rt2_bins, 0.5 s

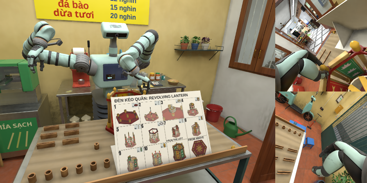R 355 -458 338, 0 0 -100, 81 -58 0, 20, tips 12 17 104, 13 62 105, 6 36 62. L 474 54 211, 2 6 -100, -39 -92 -6, 5, tips 14 -27 104, 13 -51 106, 6 -38 53. Base. Camera 1237 -321 510, -87 38 -33, 39 92 3

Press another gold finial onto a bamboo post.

0 128 128 128 128 128 128 191 128 128 128 128 128 128 128 128 128 128 128 130 128 128 128 255 128 128 128 128 128 128 128 128 128 128 128 128
